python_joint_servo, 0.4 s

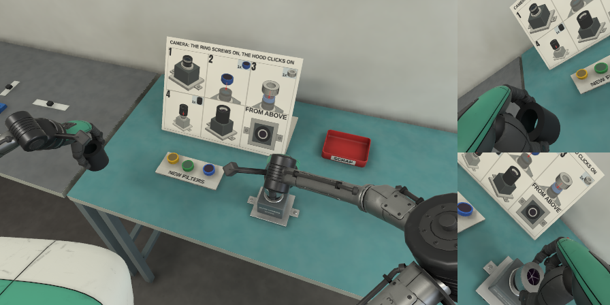R joints -35 126 25 115 61 -43 80, 531 -284 902, 0 -1 -100, 99 -16 0, 27, tips 16 18 124, 16 75 126, 6 45 63, -10 42 56, -21 41 51. L joints 99 52 -87 100 67 -64 43, 595 179 972, 0 0 -100, -99 17 0, 49, tips 15 -14 124, 24 -79 126, 6 -77 126, -10 -43 56, -22 -42 51. Torso joints 230. Camera 30 -218 1636, 64 5 -77, 1 -100 -6
right.servo_j([-0.617, 2.201, 0.442, 2.016, 1.068, -0.757, 1.403])
right.gripper.move(0.027)
right.move_thumb(0.016, 0.018, 0.124)
right.move_index(0.016, 0.075, 0.126)
right.move_middle(0.006, 0.045, 0.063)
right.move_ring(-0.010, 0.042, 0.056)
right.move_little(-0.021, 0.041, 0.051)
left.servo_j([1.721, 0.915, -1.524, 1.747, 1.164, -1.122, 0.748])
left.gripper.move(0.049)
left.move_thumb(0.015, -0.014, 0.124)
left.move_index(0.024, -0.079, 0.126)
left.move_middle(0.006, -0.077, 0.126)
left.move_ring(-0.010, -0.043, 0.056)
left.move_little(-0.022, -0.042, 0.051)
torso.move(0.230)

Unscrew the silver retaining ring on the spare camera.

right.servo_j([-0.618, 2.202, 0.442, 2.014, 1.069, -0.756, 1.402])
right.gripper.move(0.036)
right.move_thumb(0.016, 0.010, 0.125)
right.move_index(0.015, 0.082, 0.126)
right.move_middle(0.006, 0.044, 0.066)
right.move_ring(-0.010, 0.041, 0.058)
right.move_little(-0.021, 0.040, 0.053)
left.gripper.move(0.034)
left.move_thumb(0.019, -0.056, 0.111)
left.move_index(0.021, -0.055, 0.120)
left.move_middle(0.006, -0.057, 0.120)
